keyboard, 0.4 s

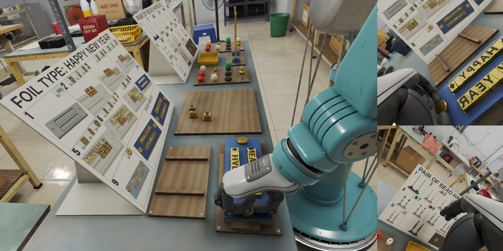R 79 60 954, 0 100 0, -92 0 38, 96, tips 15 -12 123, 21 106 124, 4 106 125. L 55 366 248, 0 100 0, 99 0 -12, 9, tips 18 -29 106, 18 -63 108, 6 -44 71. Base. Camera 379, -7 56 82, 99 13 0

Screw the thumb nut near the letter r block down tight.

L> x9 thumb -6 -3 0 index 7 3 0
